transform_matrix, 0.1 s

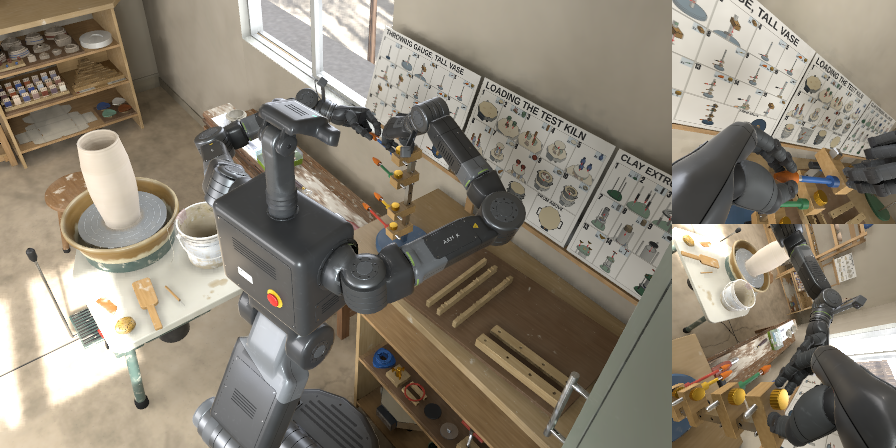R 463 47 392, 45 7 -89, -18 98 -1, 29, tips 15 26 125, 24 71 125, 6 69 125, -10 41 57, -22 41 52. L 498 178 363, -22 -93 -31, -97 23 0, 8, tips 15 -35 125, 24 -56 126, 6 -59 125, -10 -43 56, -22 -41 51. Base. Camera -620 -736 1315, 54 51 -67, 69 -73 0
right matrix: -0.877 -0.181 0.446 0.463 -0.167 0.983 0.072 0.047 -0.452 -0.011 -0.892 0.392; gripper: 0.029; thumb: 0.015 0.026 0.125; index: 0.024 0.071 0.125; middle: 0.006 0.069 0.125; ring: -0.010 0.041 0.057; little: -0.022 0.041 0.052
left matrix: -0.071 -0.974 -0.216 0.498 -0.300 0.228 -0.926 0.178 0.951 -0.001 -0.308 0.363; gripper: 0.008; thumb: 0.015 -0.035 0.125; index: 0.024 -0.056 0.126; middle: 0.006 -0.059 0.125; ring: -0.010 -0.043 0.056; little: -0.022 -0.041 0.051
base: 0.000 0.000 0.000

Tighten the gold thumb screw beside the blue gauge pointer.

right matrix: -0.723 -0.587 0.364 0.464 -0.526 0.810 0.261 0.048 -0.448 -0.003 -0.894 0.392; gripper: 0.030; thumb: 0.015 0.024 0.125; index: 0.024 0.070 0.125; ring: -0.010 0.041 0.059
left matrix: -0.071 -0.974 -0.216 0.497 -0.300 0.228 -0.926 0.178 0.951 -0.001 -0.308 0.363; gripper: 0.000; thumb: 0.018 -0.048 0.121; index: 0.022 -0.049 0.123; middle: 0.006 -0.055 0.123; ring: -0.010 -0.043 0.055; little: -0.022 -0.042 0.051
